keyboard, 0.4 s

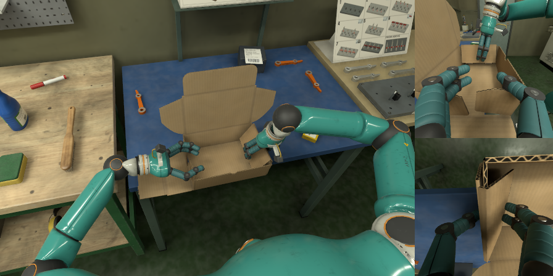R 200 716 523, -8 97 25, -97 -2 -26, 37, tips 0 -12 144, 12 44 146, -12 40 146. L -15 670 453, 95 17 25, 24 6 -97, 46, tips 0 32 145, 12 -33 146, -12 -30 146. Base. Camera 1608, 2 78 63, 100 -3 0

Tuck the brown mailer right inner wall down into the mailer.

R> a7 f1 x15 L> z3
